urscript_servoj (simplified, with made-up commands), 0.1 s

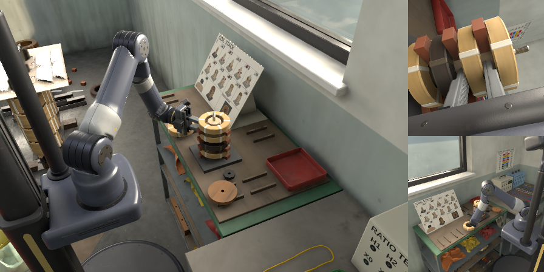R joints -47 63 93 -79 94 66, 476 126 134, 58 -82 -1, 1 0 100, 24. Torso joints 531. Base. Camera 119 -799 881, 28 73 -62, 92 -39 -4
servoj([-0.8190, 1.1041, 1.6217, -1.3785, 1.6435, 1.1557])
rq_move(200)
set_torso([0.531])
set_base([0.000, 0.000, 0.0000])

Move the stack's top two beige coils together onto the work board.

servoj([-0.8199, 1.0285, 1.6485, -1.3853, 1.6610, 1.1057])
rq_move(230)
